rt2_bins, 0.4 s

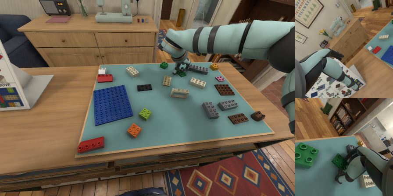R 671 -259 5, 0 0 -100, 32 -95 0, 18, tips 14 18 90, 14 60 91, 5 37 62. L 503 277 332, 0 0 -100, -100 0 0, 81, tips 13 10 103, 18 -89 104, 3 -90 105. Base. Head -9 32. Camera 252 -13 343, 62 -13 -77, -14 -99 5

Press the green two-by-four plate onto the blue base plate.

0 128 128 129 128 128 128 222 128 131 128 129 124 128 128 128 128 128 128 128 128 128 128 0 128 128 128 128 128 128 128 128 128 128 128 128 128 128
